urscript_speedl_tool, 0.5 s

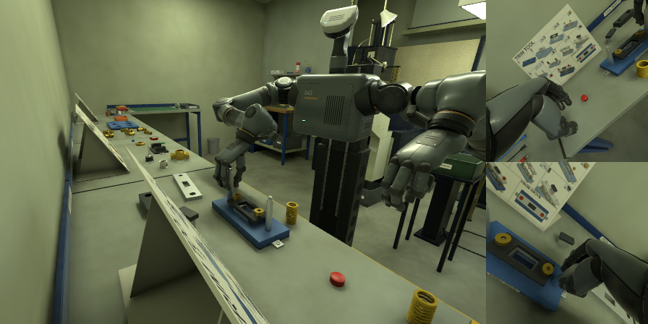R -31 291 675, 0 100 -1, -83 0 -56, 12, tips 17 33 123, 25 61 125, 6 62 124, -14 43 56. L 310 200 410, 1 100 1, 89 -1 46, 34, tips 17 -22 123, 26 -72 124, 6 -73 124, -13 -40 67. Base. Camera 1232, 1 31 95, 100 -2 0

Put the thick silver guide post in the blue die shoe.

speedl(in_tool([-0.001, 0.001, 0.027, 0.00, 0.00, 0.00]), a=5) # right
rq_move(255) # right
set_thumb([0.000, 0.000, 0.000]) # right
set_index([0.000, 0.000, 0.000]) # right
set_middle([0.000, 0.000, 0.000]) # right
set_ring([0.000, 0.000, 0.000]) # right
speedl(in_tool([0.000, 0.000, 0.000, 0.00, 0.00, 0.00]), a=5) # left
rq_move(165) # left
set_thumb([0.000, 0.000, 0.000]) # left
set_index([0.000, 0.000, 0.000]) # left
set_middle([0.000, 0.000, 0.000]) # left
set_ring([0.000, 0.000, 0.000]) # left
set_base([0.000, 0.000, 0.000])
